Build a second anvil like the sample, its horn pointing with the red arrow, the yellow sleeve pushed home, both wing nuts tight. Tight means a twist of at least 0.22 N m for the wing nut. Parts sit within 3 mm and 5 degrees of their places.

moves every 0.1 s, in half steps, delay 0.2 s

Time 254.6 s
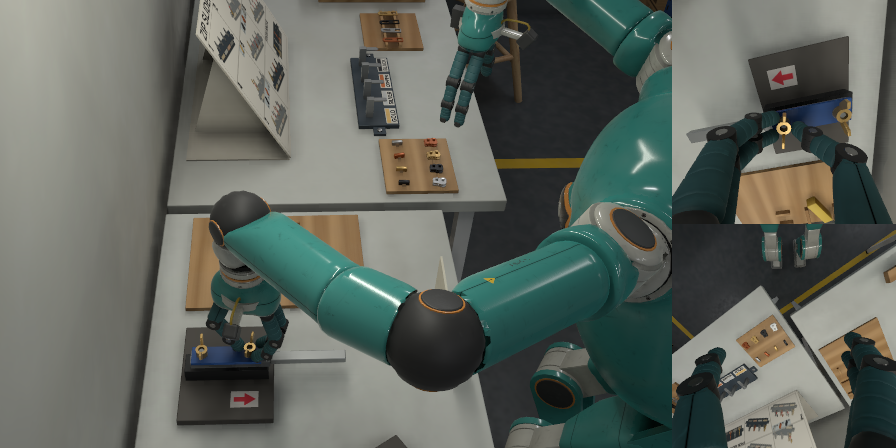C544 R557680517500600500453500412126t500425646i512574647m488574647e585651579 L476722424500600500402500522010t500516645i512488647m488489647e526649370

Li500501500m500505500
Lt500495498i500504498m500502498
Lt500488496i500507497m500505497
Lt500483493i500511495m500509495
Li500512495m500511495
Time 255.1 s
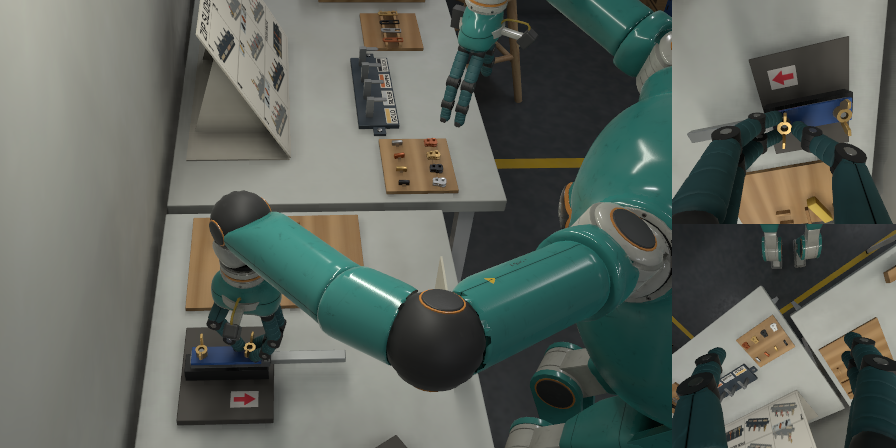C544 R557680517500600500453500412126t500425646i512574647m488574647e585651579 L476722424500600500402500522007t500515645i512490647m488492647e526649370

hold
hold
L500498500500510500500
L500498500500544500500
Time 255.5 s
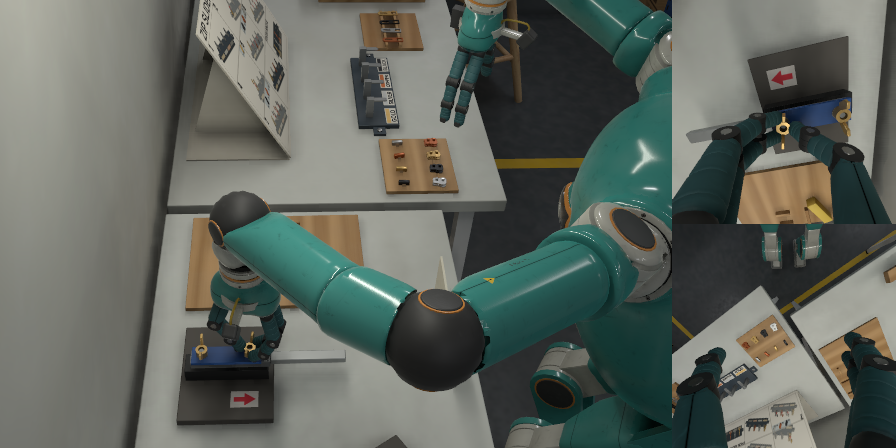C544 R557680517500600500453500412126t500425646i512574647m488574647e585651579 L475722424500600500402500522005t500513645i512491647m488492646e526649370

L500498500500578500500
L501498498500592500500t500488495i500511495m500507497
L501500498500596500500t500490496i500509496m500505498
L498500499500596500500
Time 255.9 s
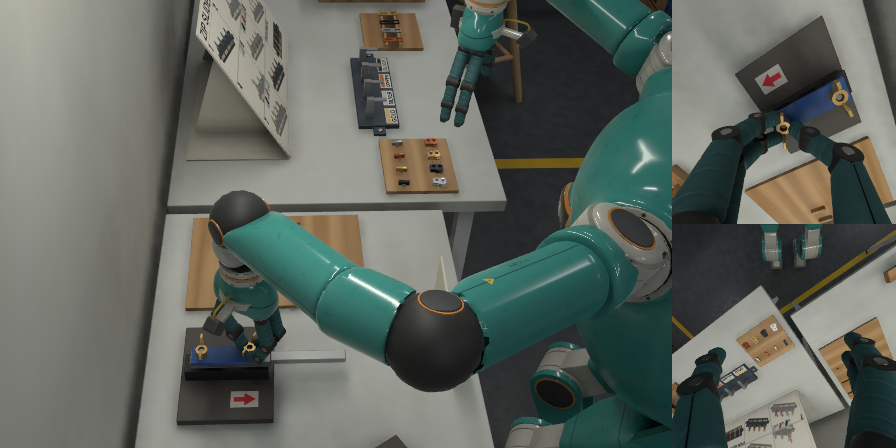C544 R557680517500600500453500412126t500425646i512574647m488574647e585651579 L476722424501600500425500566004t500513645i512491647m488493646e525650370

L498498499500596500500t500488495i500511495m500507497e503496499
L498498499500596500500t500489496i500510496m500506498
L500498500502596501500t500488495i500511495m500507497
L500498500502596501500t500486494i500512494m500508496
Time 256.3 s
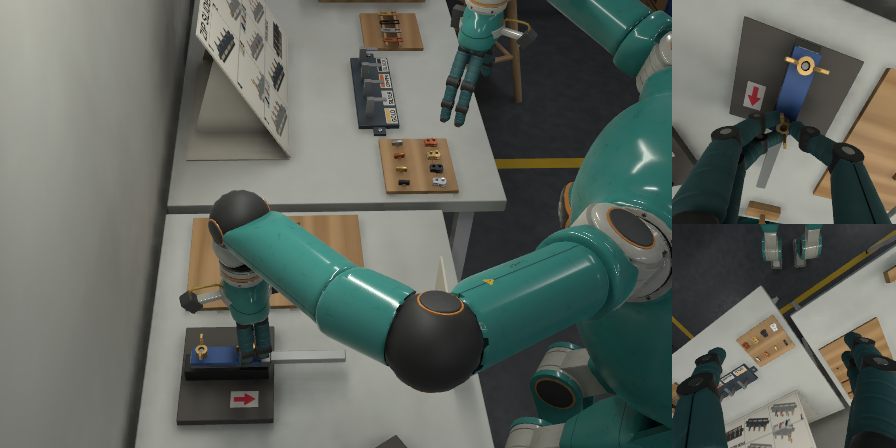C544 R557680517500600500453500412126t500425646i512574647m488574647e585651579 L476722424501600499488501599005t500514645i512490647m488493646e525650370

L500498500500596500500i500513494
L500498500500596500500t500490496i500509496m500505498
L499498502502596501500e502494501
L499498502502596501500
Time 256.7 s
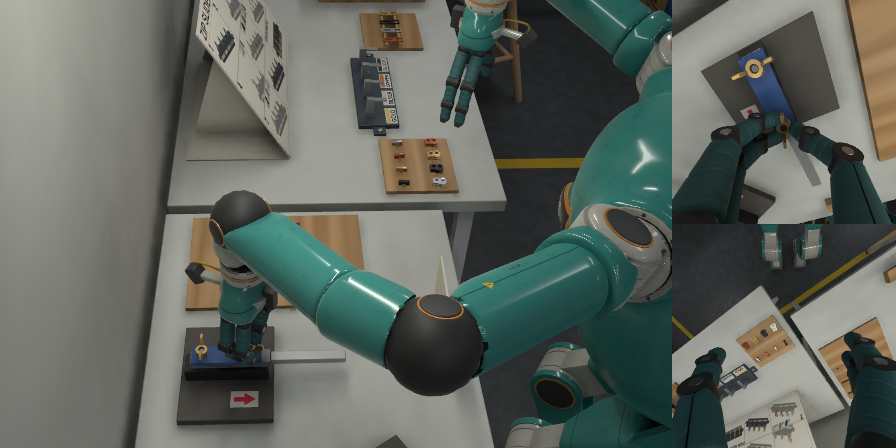C544 R557680517500600500453500412126t500425646i512574647m488574647e585651579 L476722424500600499550500587004t500513645i512490647m488493646e525651370

L499498502500596500500i500510496
L499500502500596500500t500489495i500511495m500506497
L499498502500596500500t500487495i500512495m500508497
L499498502500596500500t500486494i500513494m500509496
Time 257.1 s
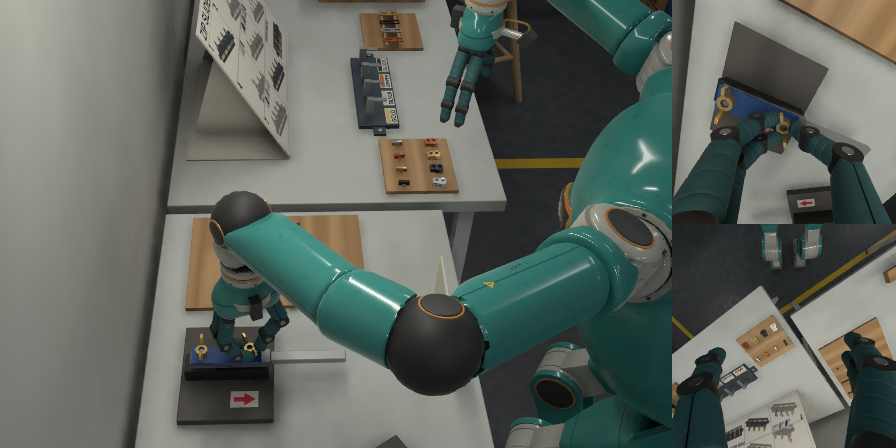C544 R557680517500600500453500412126t500425646i512574647m488574647e585651579 L476722424500600500597500522005t500513645i512490647m488493646e525651370

L499498502500596500500
L499498502502596501500m500508496e502494501
L499498502502586501500
L501498504500550500500
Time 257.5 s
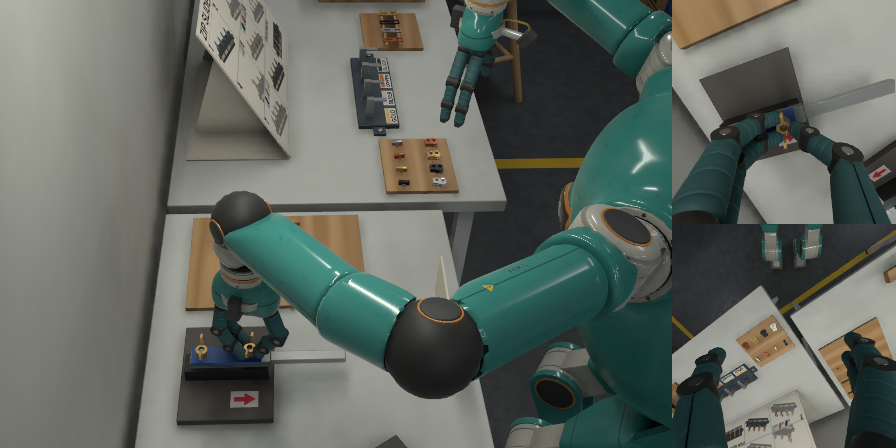C544 R557680517500600500453500412126t500425646i512574647m488574647e585651579 L476722423500600500591500460004t500513645i512490647m488493646e525651369

L501498503500516500500
hold
hold
hold
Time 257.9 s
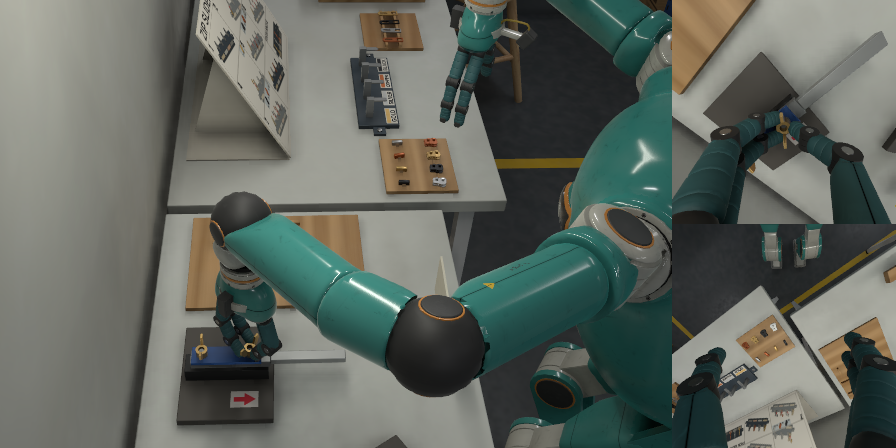C544 R557680517500600500453500412126t500425646i512574647m488574647e585651579 L476722423499600500574501433006t500514646i512490647m488493646e526651369

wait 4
Lt500489495i500510496m500506497
Lt500496499i500503499m500502499
Lt500501500i500499500m500499500
Lt500502500i500498500m500498500
Lt500503500i500497500m500497500
Lt500504500i500496500m500496500
Lt500512500i500488500m500484500
Lt500516500i500483500m500477500
Lt500511500m500482500
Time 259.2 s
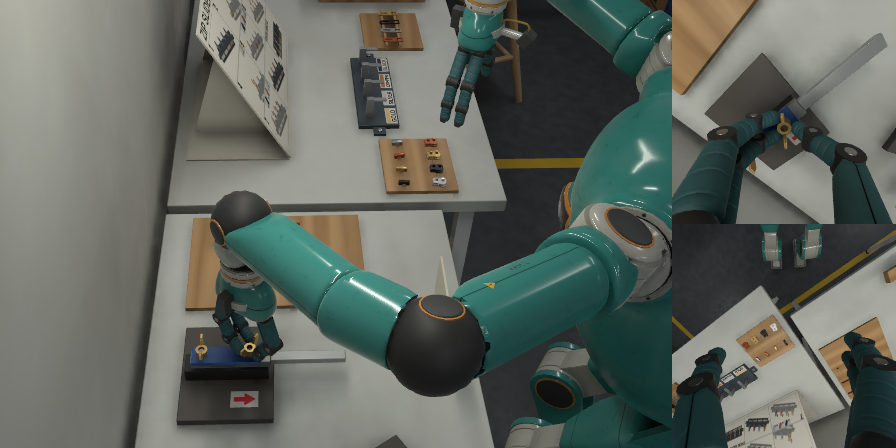C544 R557680517500600500453500412126t500425646i512574647m488574647e585651579 L476722424499600500574501433012t500517646i512487647m488490646e526651369

Lm500491500
hold
hold
L500500500500494500500
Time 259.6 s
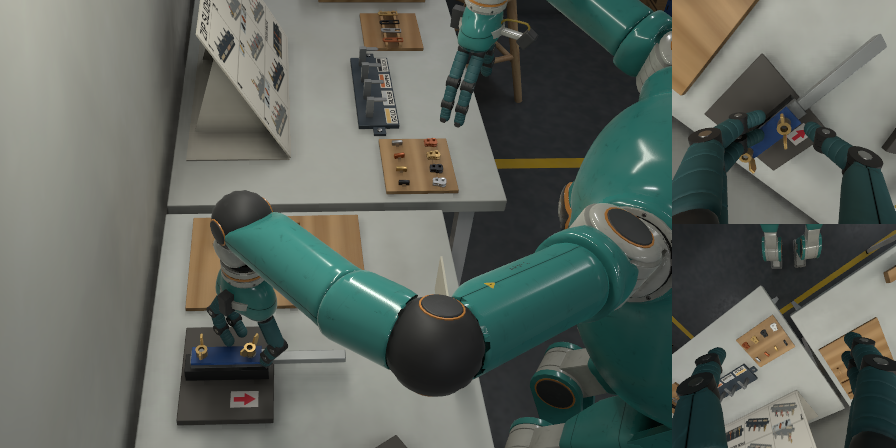C544 R557680517500600500453500412126t500425646i512574647m488574647e585651579 L476722424500600500574501433044t500531646i512471647m488470646e526651369

L500500500500456500500
L500500500500414500500
L500500500500396500500
L500500500500392500500
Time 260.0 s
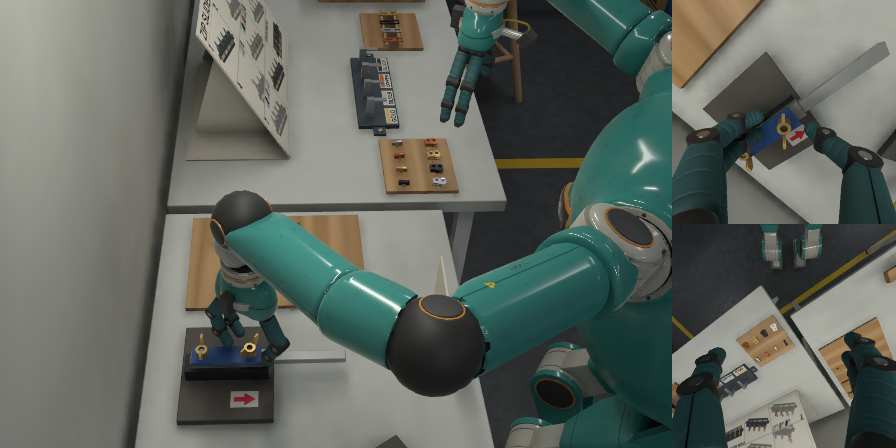C544 R557680517500600500453500412126t500425646i512574647m488574647e585651579 L476722424499600500588501452045t500532646i512470647m488469646e526651369

L500500500500392500500
L500500500500392500500e502494501
L500500500500392500500
L499498502500392500500
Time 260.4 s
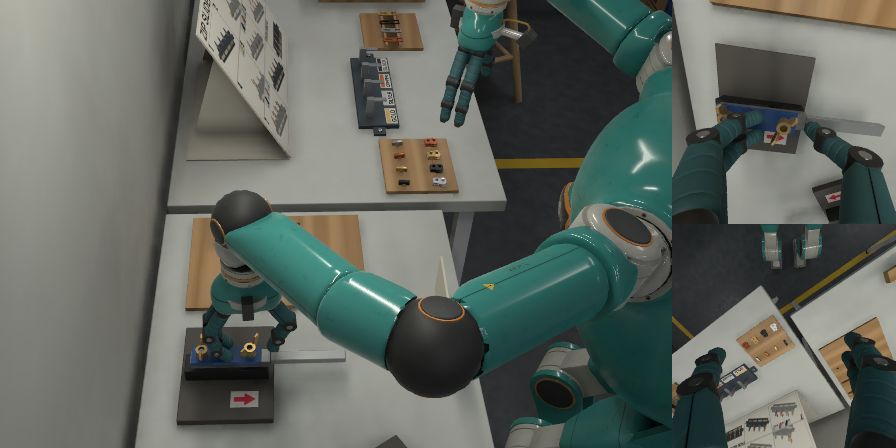C544 R557680517500600500453500412126t500425646i512574647m488574647e585651579 L476722424499600500598501522045t500532646i512470647m488469646e526651369

L500500500500392500500
L500500500500394500500
L500500500500392500500e502494501
L500500500500392500500
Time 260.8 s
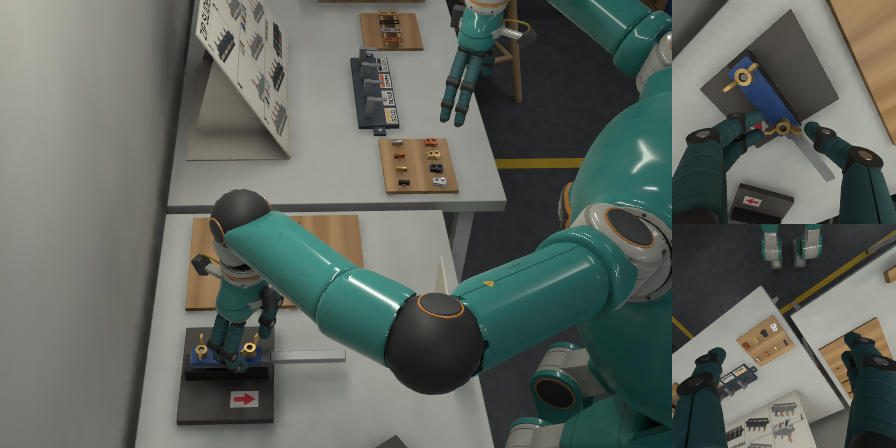C544 R557680517500600500453500412126t500425646i512574647m488574647e585651579 L476722424500600500541500591045t500532646i512470647m488469646e525651370

L500500500500392500500
L500500500500392500500
L500500500500394500500
L500500500500394500500e502494501
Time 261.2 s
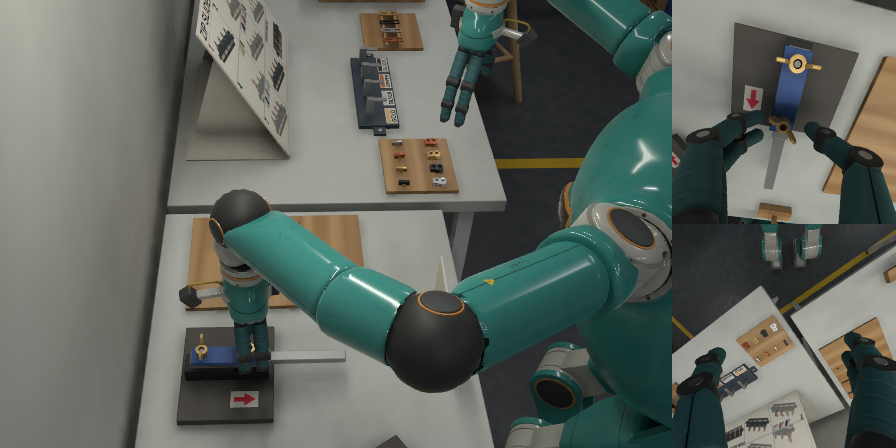C544 R557680517500600500453500412126t500425646i512574647m488574647e585651579 L476722424500600500470500596045t500532646i512470647m488469646e525650370

L500500500500392500500
L500500500500392500500
L500502500500392500500
L498500499500392500500
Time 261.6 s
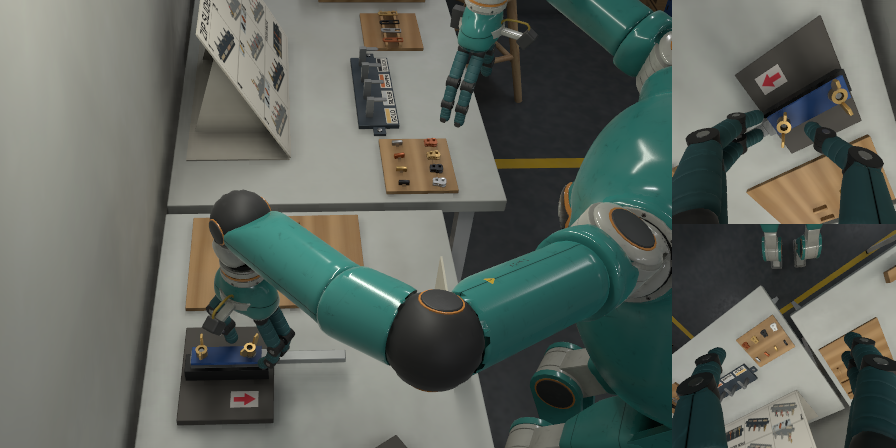C544 R557680517500600500453500412126t500425646i512574647m488574647e585651579 L476722424500600500406500534045t500532646i512470647m488469646e526650370

L500500500500392500500
L500500500500392500500e501492503
L500500500500394500500
L500498500500394500500
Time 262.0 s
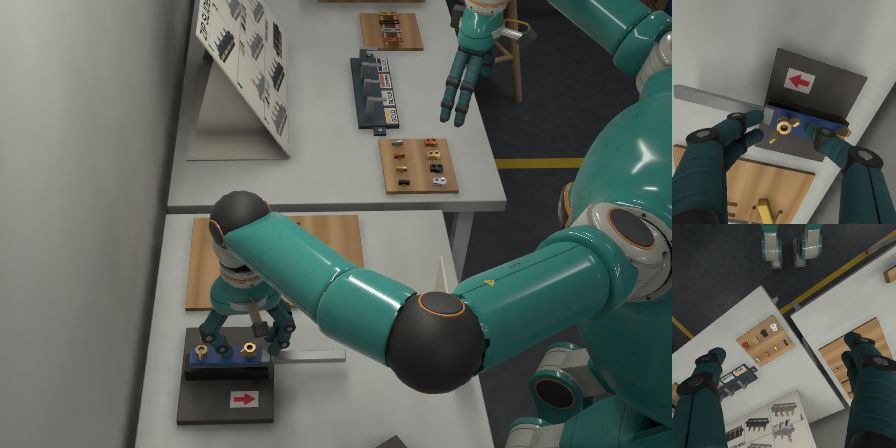C544 R557680517500600500453500412126t500425646i512574647m488574647e585651579 L476722424500600500411500454045t500532646i512470647m488469646e526649370

L501502498500392500500
L500500500500392500500
L500500500500392500500
L500500500500398500500e502494501
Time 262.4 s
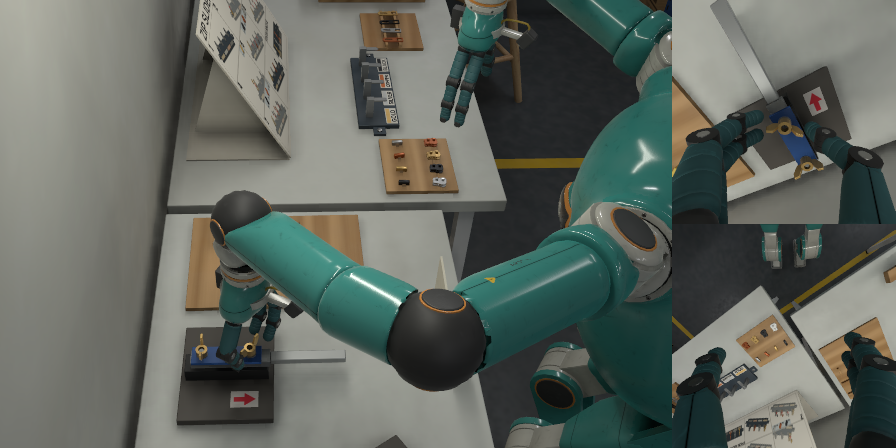C544 R557680517500600500453500412126t500425646i512574647m488574647e585651579 L476722424500600500473500404045t500532646i512470647m488469646e526649370

L500500500500422500500
L500500500500452500500
L500500500501478498500
L500500500
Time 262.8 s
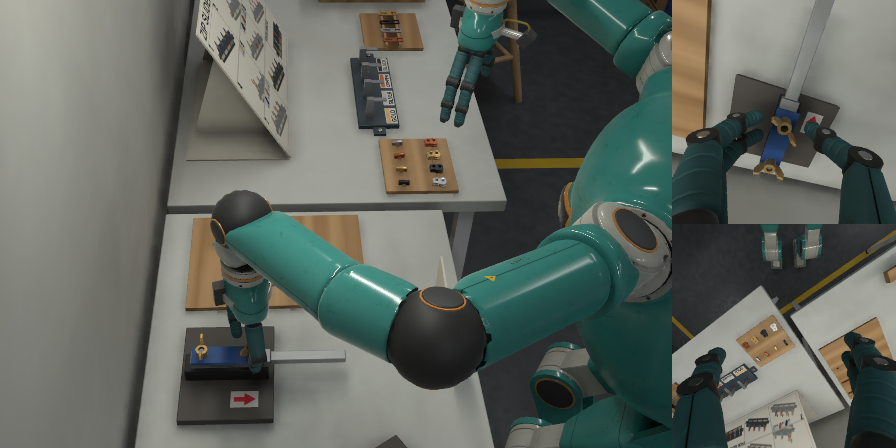C544 R557680517500600500453500412126t500425646i512574647m488574647e585651579 L476722424499600500534500406045t500532646i512470647m488469646e526649370

L500500500500500500500
Lt500495499i500505499m500504500
Lt500494499m500505500
Lt500495500i500505500
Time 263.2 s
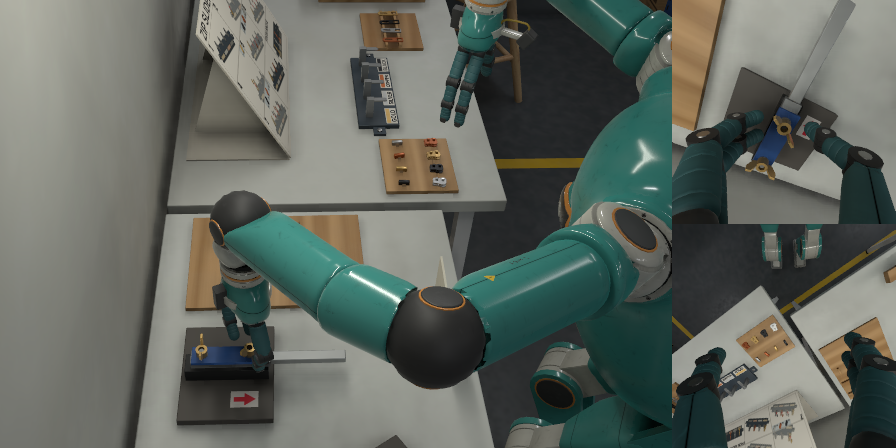C544 R557680517500600500453500412126t500425646i512574647m488574647e585651579 L476722424500600500544500410044t500531646i512470647m488470646e526649370

Lt500496500i500504500m500505500
Lt500496500i500504500m500505500
Lt500495500i500505500
Lt500496500i500504500m500505500
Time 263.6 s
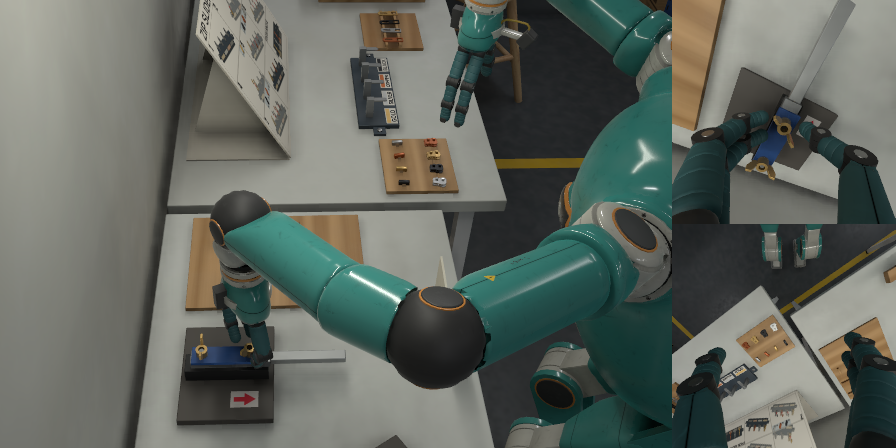C544 R557680517500600500453500412126t500425646i512574647m488574647e585651579 L476722424500600500543500410031t500524645i512476646m488476646e526649370

Lt500496500i500504500m500504500
Lt500496500i500504500m500504500
Lt500496500i500504500m500504500
Lt500496500i500504500m500504500
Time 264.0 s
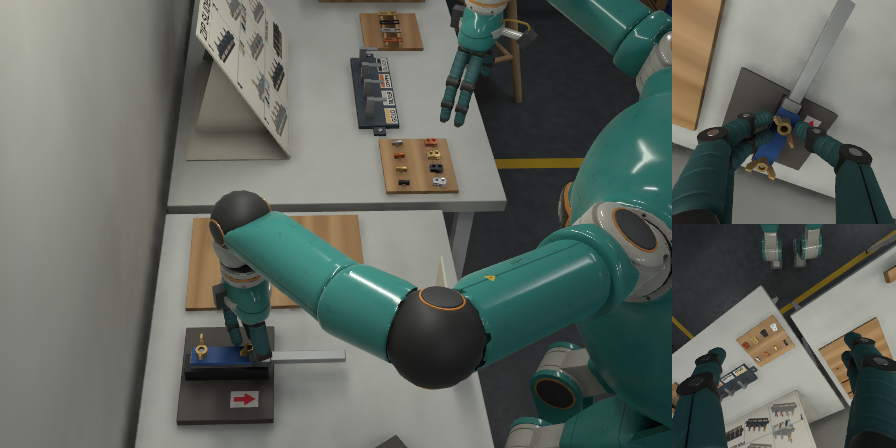C544 R557680517500600500453500412126t500425646i512574647m488574647e585651579 L476722424500600500543500410020t500519645i512481646m488481646e526649370

Lt500496500i500505500m500504500
Lt500496500i500499500m500504500
Lt500501500i500499500m500504500
Lm500505500
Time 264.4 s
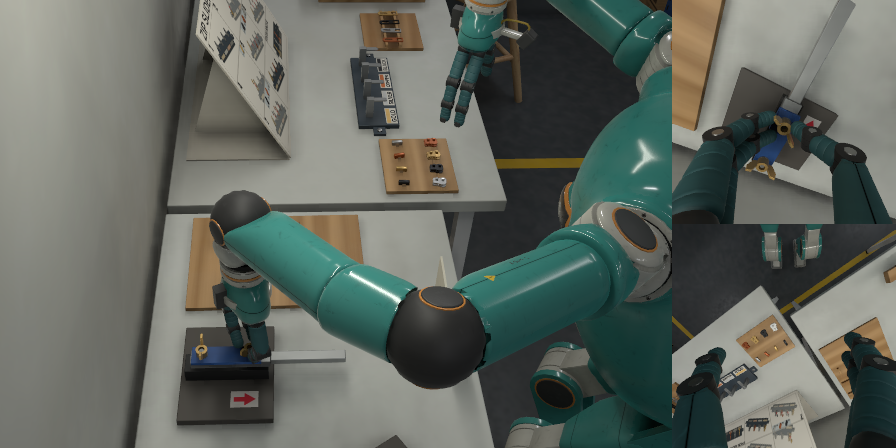C544 R557680517500600500453500412126t500425646i512574647m488574647e585651579 L476722424500600500543500410014t500516646i512483647m488486646e526649370

Lm500505500
Lm500505500
Lm500505500
Lt500499500i500501500m500501500
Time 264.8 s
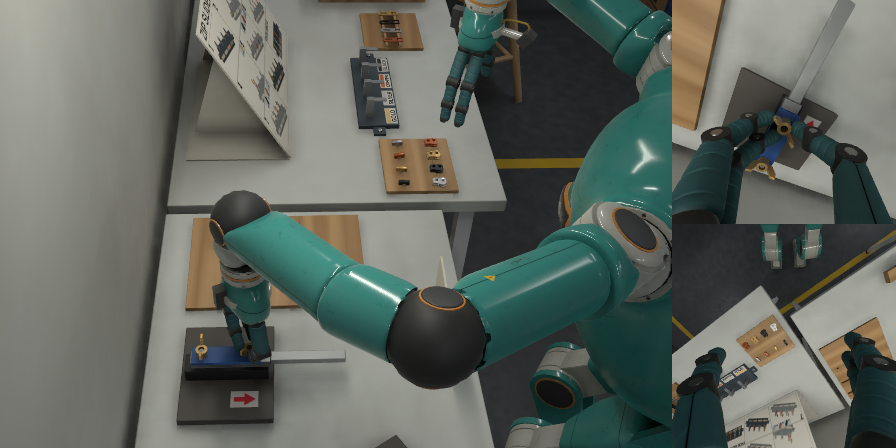C544 R557680517500600500453500412126t500425646i512574647m488574647e585651579 L476722424500600500543500410013t500517645i512482647m488491647e526649370

Lt500495498i500505498m500503498
Lt500493497i500506498m500504497
hold
Lt500493498i500506498m500505498
Lt500492498i500507498m500506498
L500500500500506500500t500492497m500507498
L502500501500540500500t500491496i500508497m500507497
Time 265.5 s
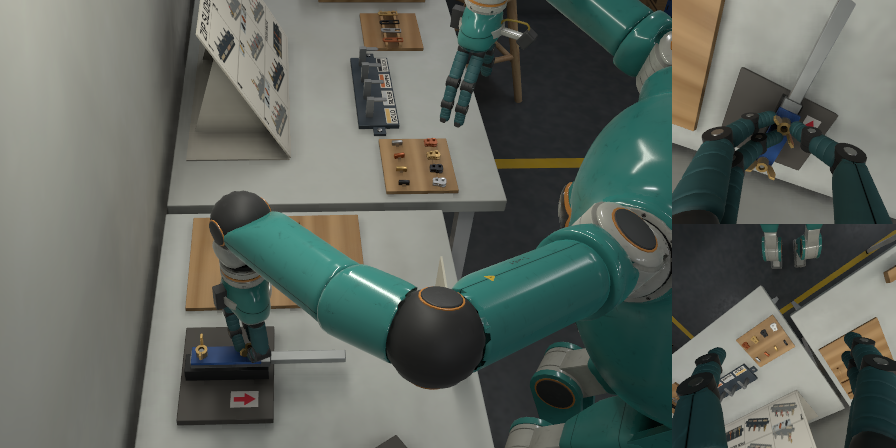C544 R557680517500600500453500412126t500425646i512574647m488574647e585651579 L476722424500600500543500410009t500515645i512484646m488492646e526649370

L502500501500578500500m500507497
L500500500500594500500
L499500502500596500500t500490496i500509497m500508497e503496499
L500500500500596500500t500489496
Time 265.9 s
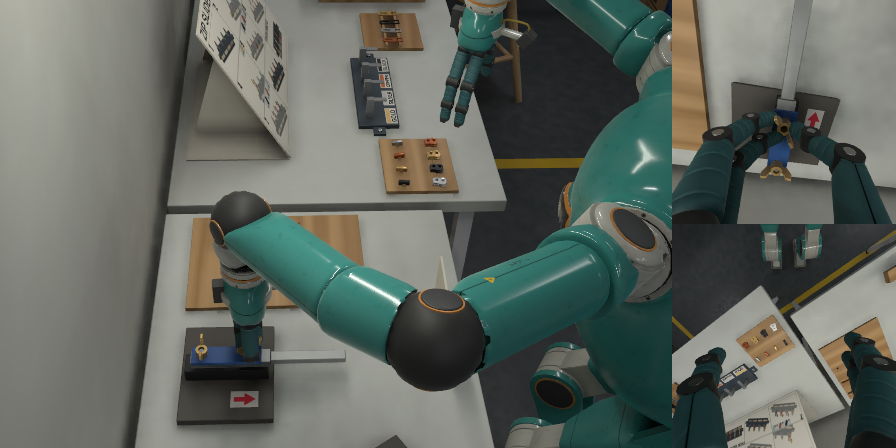C544 R556680517500600500453500412126t500425646i512574647m488574647e585651579 L476722424500600500496500400008t500514645i512485646m488493646e526650370

L500498500500596500500
L500500500500596500500
L501500503500596500500
L502498501500596500500
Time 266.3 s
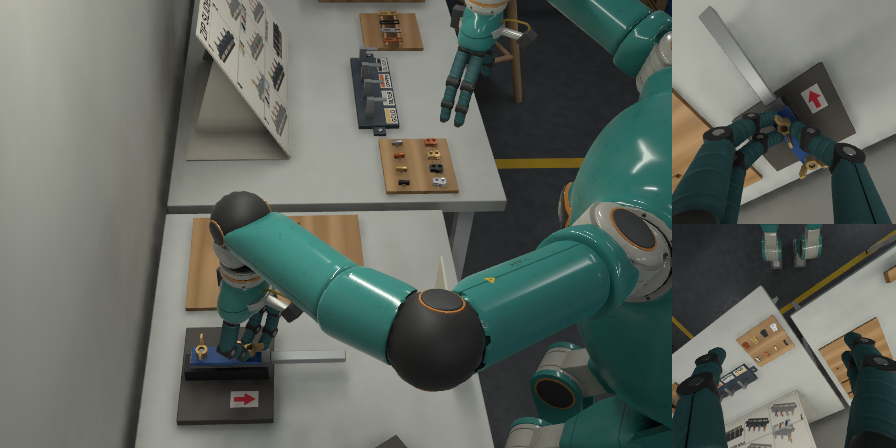C544 R557680517500600500453500412126t500425646i512574647m488574647e585651579 L476722424500600500430500428007t500514645i512485646m488493646e526650370

L502498501500598500500t500488495e499496502
L500498500500598500500t500487494i500509497m500509496
L500498500500596500500t500486494
L502500501500596500500i500510497
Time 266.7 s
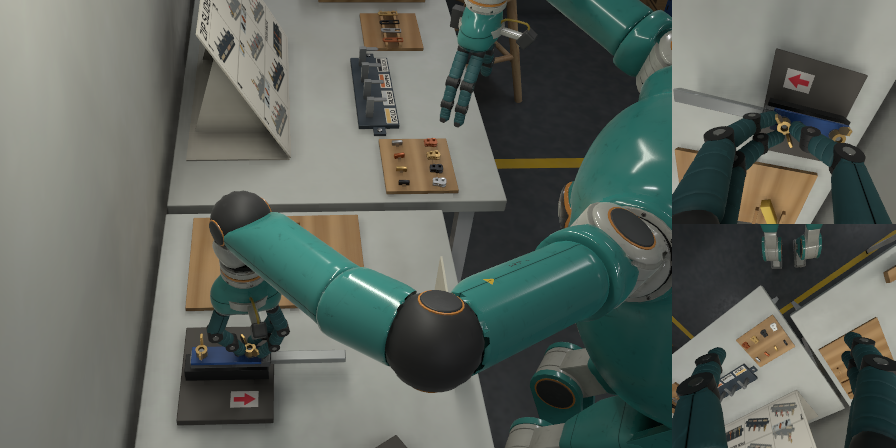C544 R556680517500600500453500412126t500425646i512574647m488574647e585651579 L476722424500600500400500494007t500514645i512486646m488494646e526649370

L502500501500596500500i500509497
L500500500500596500500
L501498498500596500500e502496501
L499500497500596500500
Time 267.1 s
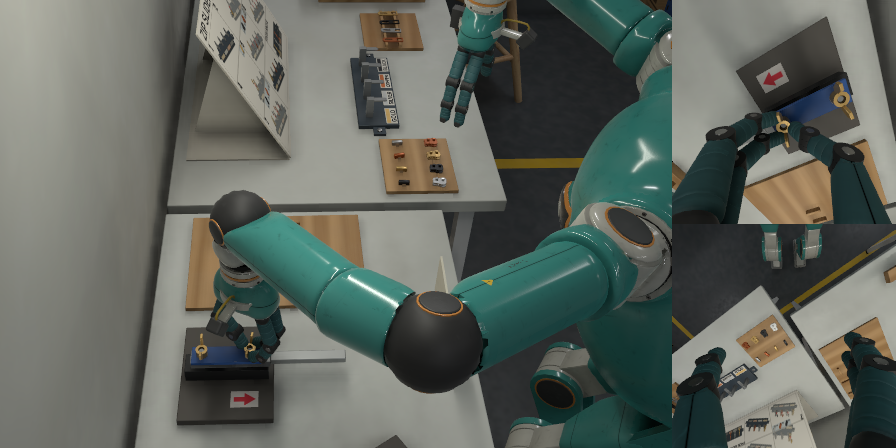C544 R556680517500600500453500412126t500425646i512574647m488574647e585651579 L476722424500600500417500555004t500513645i512488646m488496645e525650370

L498500499500598500500
L499500497500598500500
L499500497502596501500
L498500499502596501500
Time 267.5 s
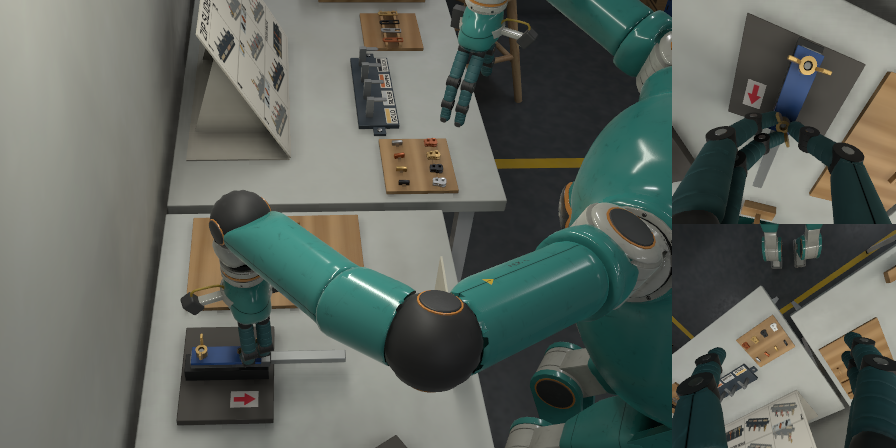C544 R557680517500600500453500412126t500425646i512574647m488574647e585651579 L476722424501600500476501597004t500513645i512488646m488496645e525650370

L498500499499596502500e503496499
L498500499499596502500
L497500501500596500500
L497498501500596500500
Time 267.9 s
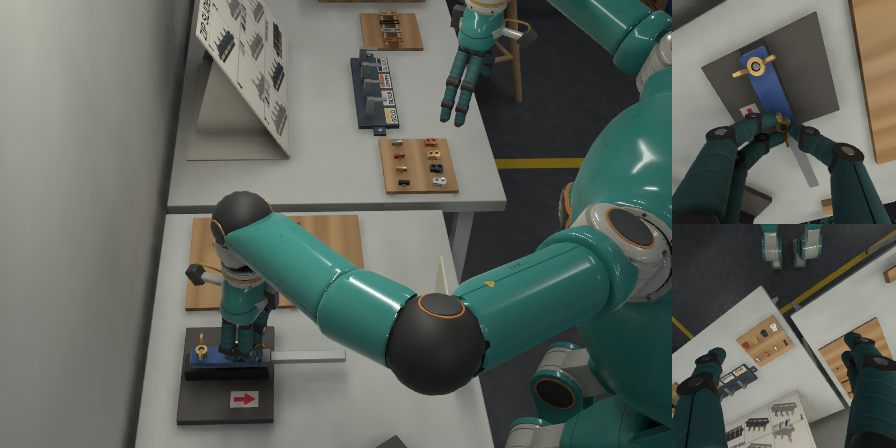C544 R557680517500600500453500412126t500425646i512574647m488574647e585651579 L476722424500600499555501584004t500513645i512488646m488496645e526650370

L497498501502598501500
L497498503502598501500
L497498503500596500500e499496504
L497498503500596500500
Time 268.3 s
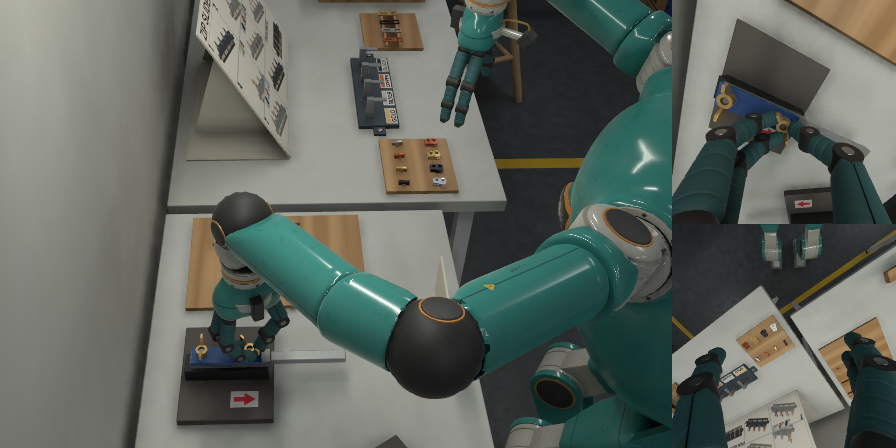C544 R557680517500600500453500412126t500425646i512574647m488574647e585651579 L476722423500600500597500525004t500513645i512488646m488496645e526651369

L499498504500596500500
L499498504500596500500t500486494i500509497m500506498
L500498506500590500500
L500498506502556501500
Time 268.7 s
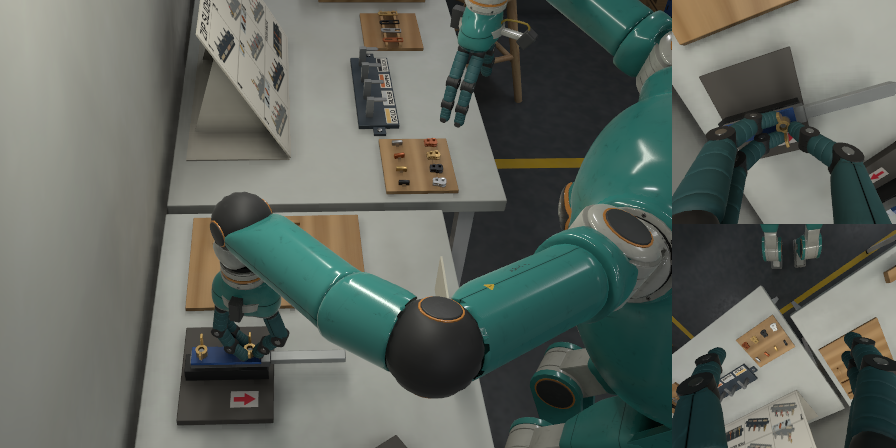C544 R557680517500600500453500412126t500425646i512574647m488574647e585651579 L476722423500600499593500462004t500513645i512488646m488496645e526651369

L501498504503520499500
hold
L500498506500500500500
hold
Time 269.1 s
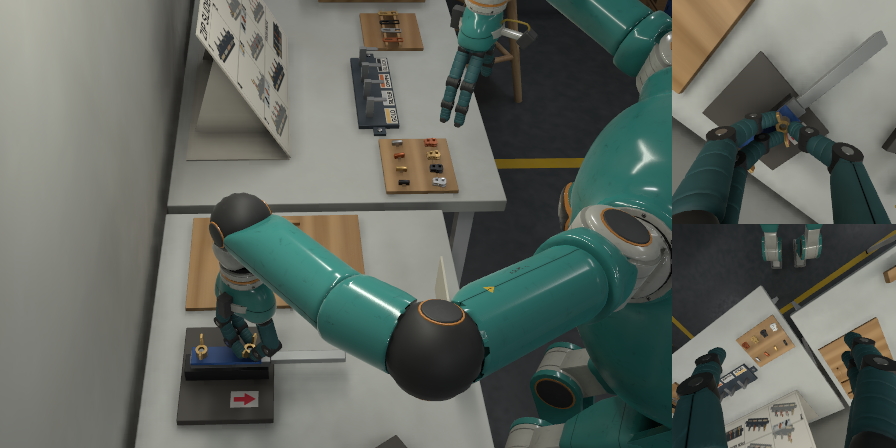C544 R557680517500600500453500412126t500425646i512574647m488574647e585651579 L476722423500600500574500433004t500512645i512488646m488495646e526652369

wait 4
Lt500489495i500507497m500506498
Lt500496498i500503499m500502499
Lt500501500i500499500m500499500
Lt500502500i500498500m500498500
Lt500502500i500496500m500496500
Lt500503500i500495500m500495500
Lt500512500i500489500m500484500
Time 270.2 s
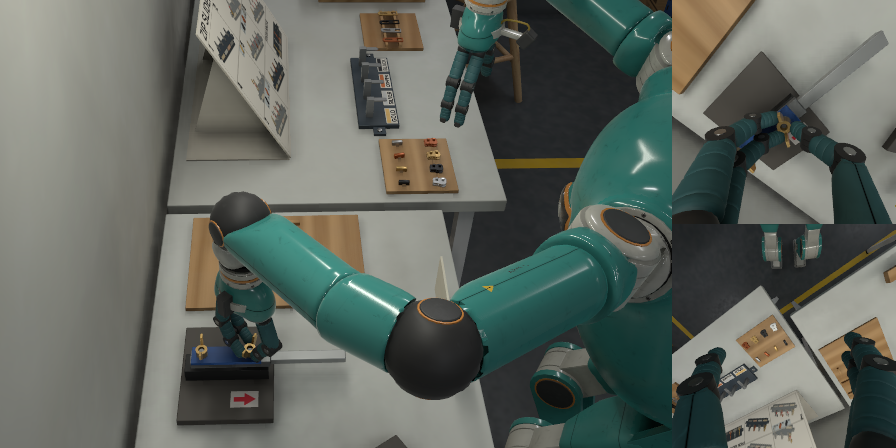C544 R557680517500600500453500412126t500425646i512574647m488574647e585651579 L475722423500600500574500433009t500516645i512486646m488494646e525652369

L501500503500500500500t500517500i500485500m500476500
Lt500512500m500478500
Lm500488501
Lm500497501
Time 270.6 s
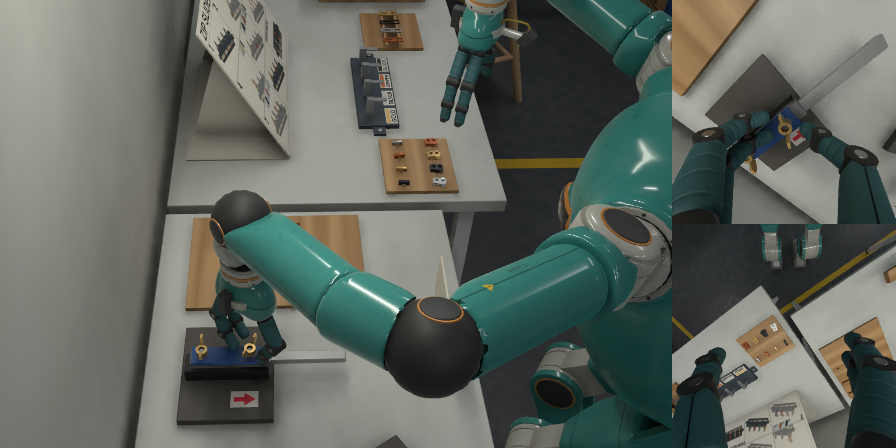C544 R557680517500600500453500412126t500425646i512574647m488574647e585651579 L476722424500600500574500433036t500529645i512474646m488476646e525651369

hold
L500500500500494500500
L500498500500458500500
L500498500500418500500e501492503
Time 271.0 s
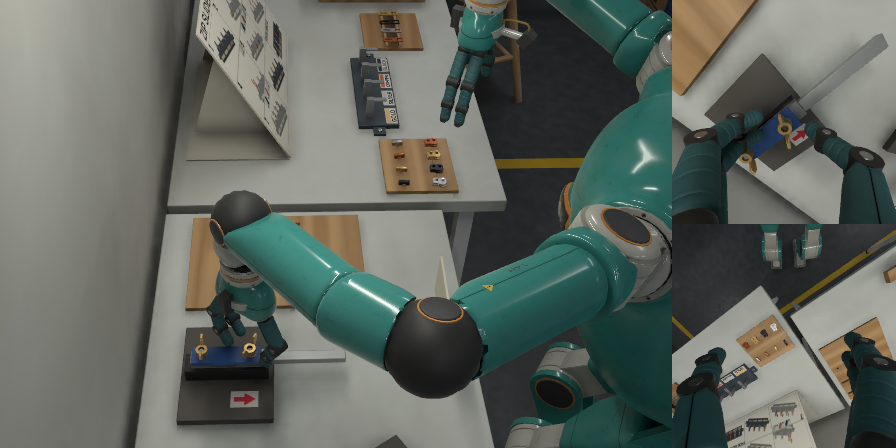C544 R557680517500600500453500412126t500425646i512574647m488574647e585651579 L476722424500600500575500434045t500532645i512469646m488470647e525652369

L501500498500398500500
L500500500500392500500
L501502498500392500500
L500500500500392500500
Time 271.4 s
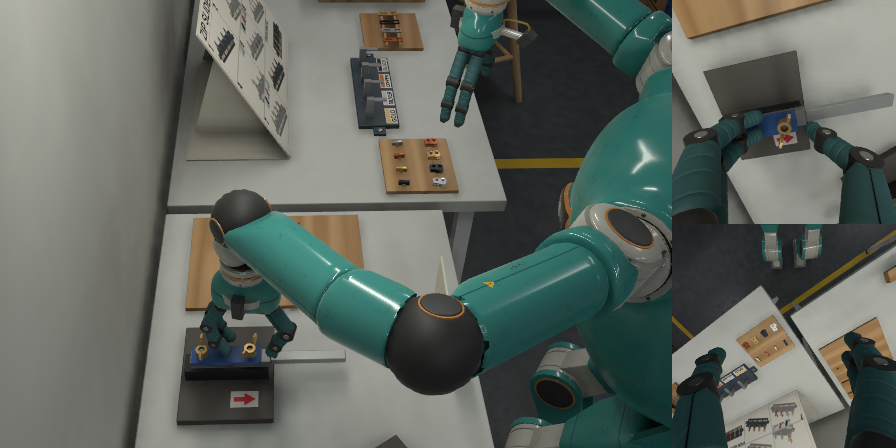C544 R557680517500600500453500412126t500425646i512574647m488574647e585651579 L476722424500600500600500500045t500532645i512469646m488470647e525651370

L500500500500392500500
L500500500500392500500e499494504
L500500500500392500500
L499500502500394500500
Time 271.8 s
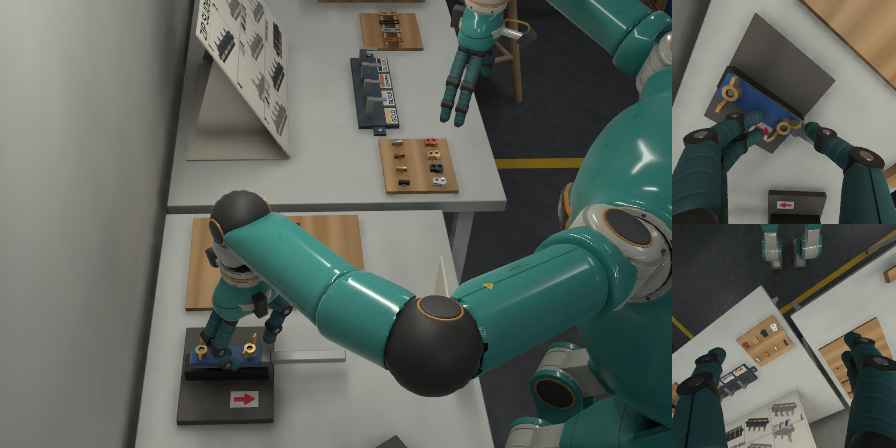C544 R557680517500600500453500412126t500425646i512574647m488574647e585651579 L476722424500600500568500573045t500532645i512469646m488470647e525651370

L500502500500394500500
L500500500500392500500
L501500498500392500500e502494501
L500498500500392500500
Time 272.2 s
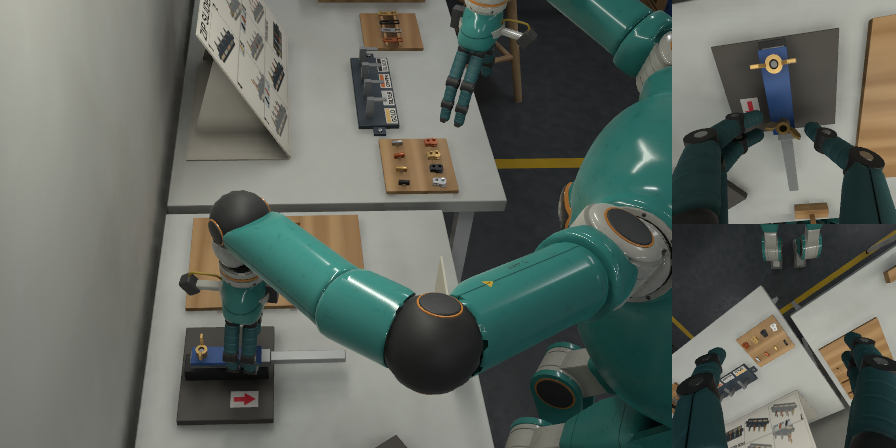C544 R557680517500600500453500412126t500425646i512574647m488574647e585651579 L476722424500600500493500600045t500532645i512469646m488470647e525651370

L499498502499392502500
L500500500500392500500
L500500500500392500500
L501500498500392500500
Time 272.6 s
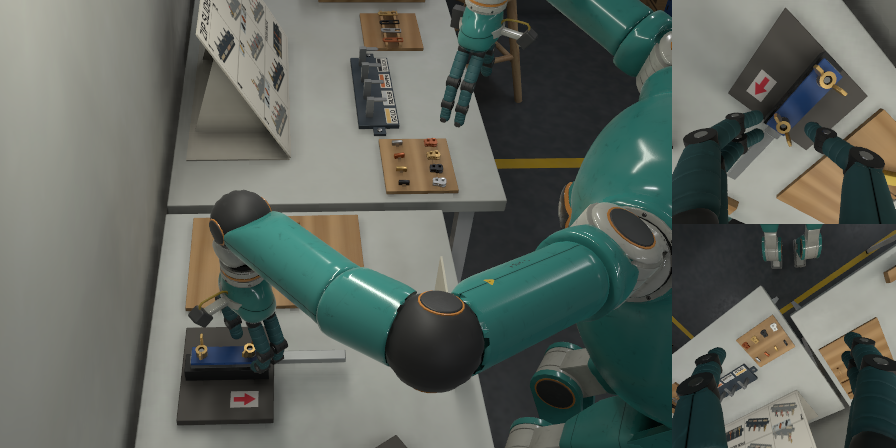C544 R557680517500600500453500412126t500425646i512574647m488574647e585651579 L476722424500600500422500563045t500532645i512469646m488470647e526650370

L500500500500394500500e502494501
L500500500500392500500
L500500500500392500500
L502502501500394500500
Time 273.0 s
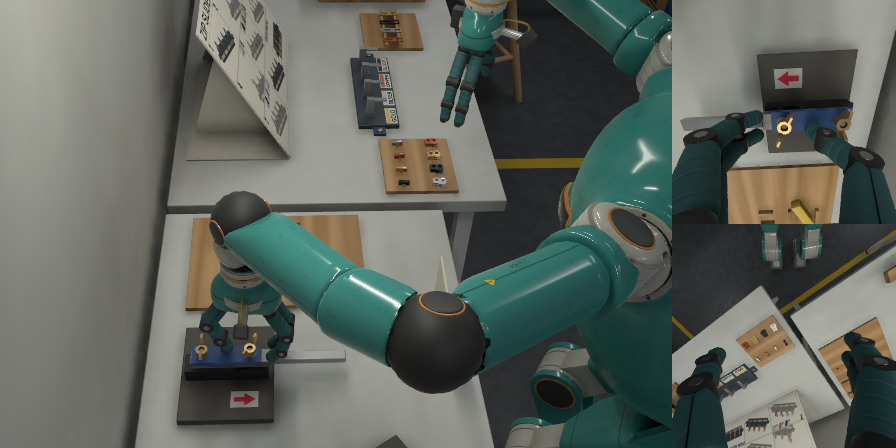C544 R557680517500600500453500412126t500425646i512574647m488574647e585651579 L476722424500600500401500485045t500532645i512469646m488470647e526650370

L500500500500392500500
L500500500500392500500e502494501
L500500500500392500500
L500500500500394500500
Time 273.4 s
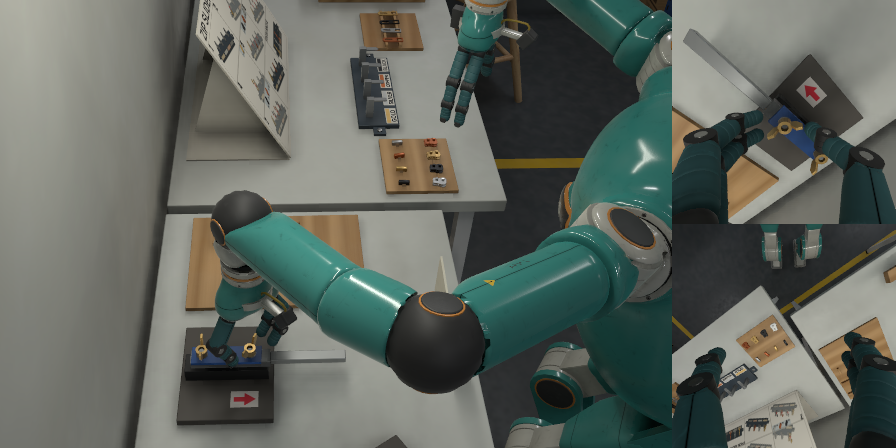C544 R557680517500600500453500412126t500425646i512574647m488574647e585651579 L476722424500600500436500424045t500532645i512469646m488470647e526650370

L500500500500392500500
L500500500500396500500e502494501
L500500500500420500500
L500500500502450501500
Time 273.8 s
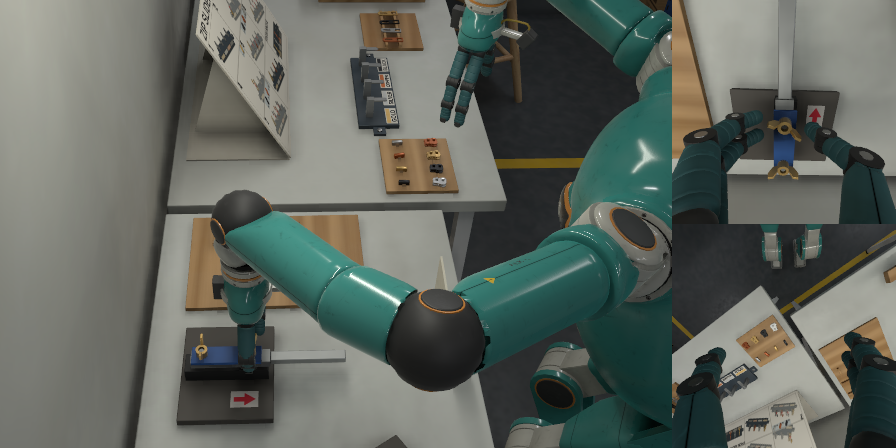C544 R557680517500600500453500412126t500425646i512574647m488574647e585651579 L476722424500600500521500402045t500532645i512469646m488470647e526649370

L500500500500474500500
L500500500500492500500
hold
Lt500497500i500502501m500504500
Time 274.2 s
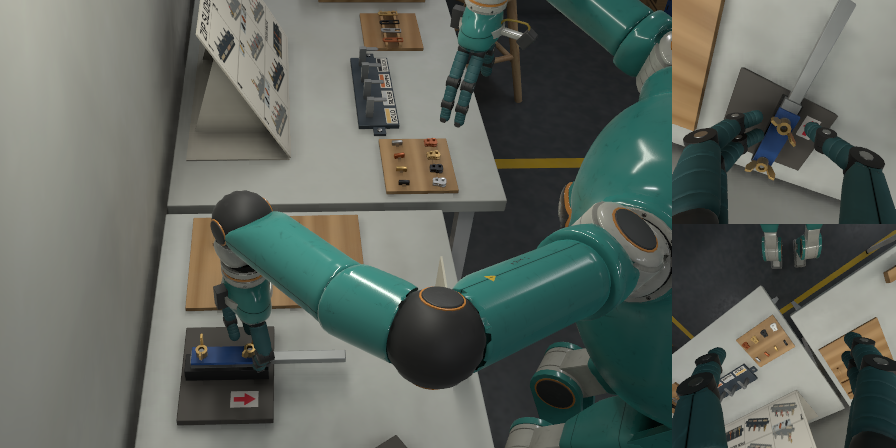C544 R557680517500600500453500412126t500425646i512574647m488574647e585651579 L476722424500600500544500410045t500532645i512469646m488470647e526649370

Lt500495500i500504501m500506500
Li500504500
Lt500495500i500505500m500506500
Lt500495500i500505500m500505500
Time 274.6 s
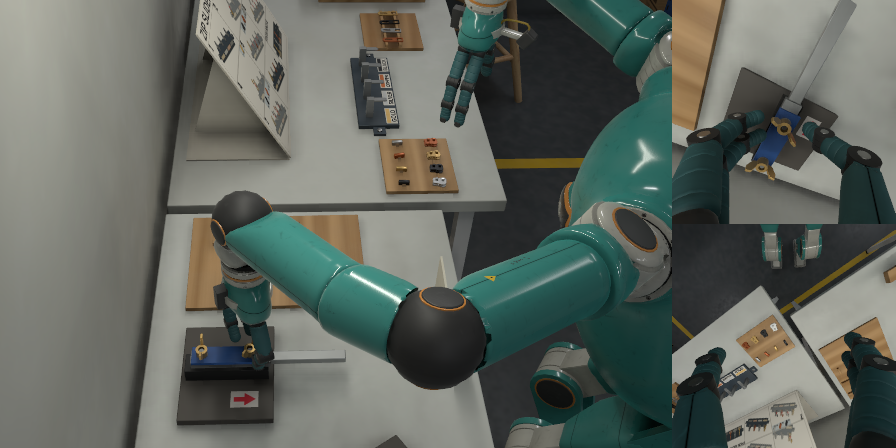C544 R557680517500600500453500412126t500425646i512574647m488574647e585651579 L476722424500600500544500410038t500528645i512472647m488474647e526649370

Lt500495500i500505500m500506500
Lt500495500i500505500m500506500
Lt500495500i500505500m500506500
Lt500495500i500505500m500506500
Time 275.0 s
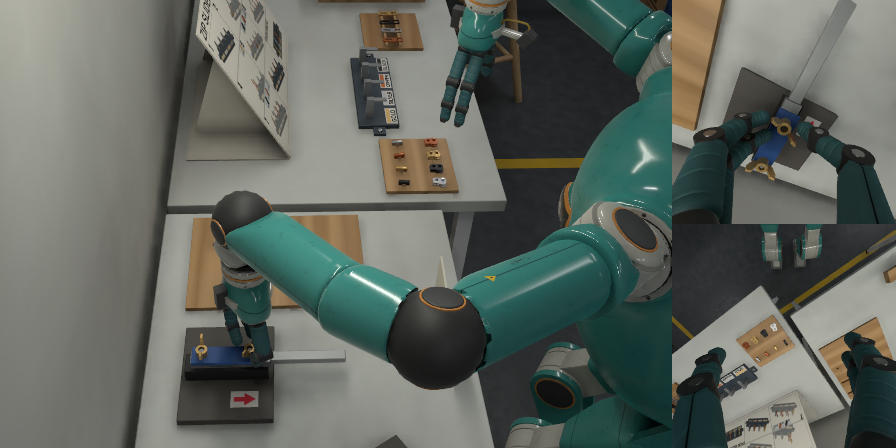C544 R557680517500600500453500412126t500425646i512574647m488574647e585651579 L476722424500600500544500410027t500522645i512477647m488480647e526649370

Lt500495500i500505500m500506500
Lt500495500i500501500m500506500
Lt500495500m500506499
Lt500501500m500506500
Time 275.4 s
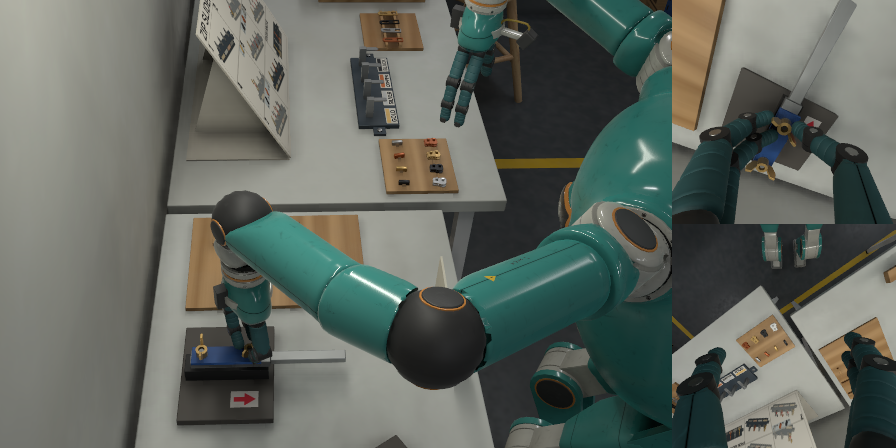C544 R557680517500600500453500412126t500425646i512574647m488574647e585651579 L476722424500600500544500410014t500516646i512481647m488488647e526649370

Lt500498499i500503499m500502499
Lt500492497i500508498m500505498
Lt500487495i500510497m500507496
hold
Li500509497m500507497
